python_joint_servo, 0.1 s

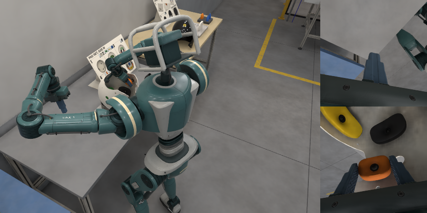R joints 102 11 -119 83 -87 93 -24, 489 -130 216, 2 -50 -87, 100 4 0, 61. L joints 110 65 -104 103 111 -102 -6, 390 323 320, -25 -6 -97, -68 -70 22, 0. Torso joints 424. Base. Camera -532 583 1151, 52 -52 -68, -68 -73 4
right.servo_j([1.782, 0.191, -2.074, 1.449, -1.512, 1.620, -0.425])
right.gripper.move(0.061)
left.servo_j([1.919, 1.131, -1.810, 1.798, 1.933, -1.778, -0.109])
left.gripper.move(0.000)
torso.move(0.424)
base.move(0.000, 0.000, 0.000)

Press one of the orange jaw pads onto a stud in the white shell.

right.servo_j([1.786, 0.210, -2.071, 1.461, -1.511, 1.614, -0.431])
right.gripper.move(0.051)
